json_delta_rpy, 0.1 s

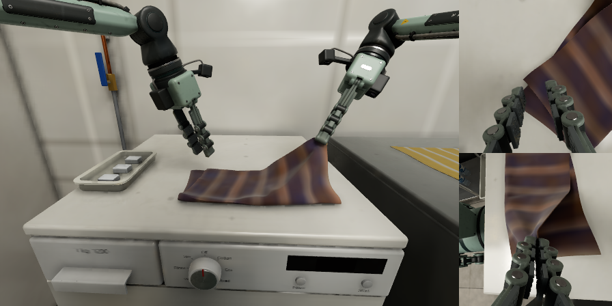R 578 -171 107, -29 50 -82, 86 -24 -45, 2. L 602 90 71, 23 -29 -93, -60 -79 10, 27. Camera 161 4 223, 93 4 -35, 5 -100 0

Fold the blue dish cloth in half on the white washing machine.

{"right": {"grip": 0.00}, "left": {"position": {"x": 2.4, "y": -1.9, "z": -6.8}, "rotation": {"roll": 0.7, "pitch": -1.6, "yaw": 2.7}}}
